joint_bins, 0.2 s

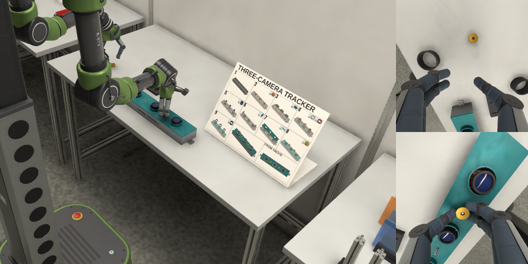R joints -13 -4 84 21 -45 147, 470 -106 62, -1 -1 -100, -81 -58 1, 16, tips 0 -17 144, 12 15 146, -12 16 146. L joints 18 1 85 29 -57 131, 516 315 102, 0 0 -100, 93 -36 0, 43, tips 0 31 145, 12 -30 146, -12 -30 147. Torso joints 816. Base. Camera -489 -1139 1123, 58 51 -63, 71 -70 8

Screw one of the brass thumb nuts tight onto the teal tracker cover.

128 127 128 129 129 128 2 128 127 130 128 128 128 128 129 129 128 128 128 128 128 128 88 128 128 128 128 128 128 128 128 128 128 128 128 128
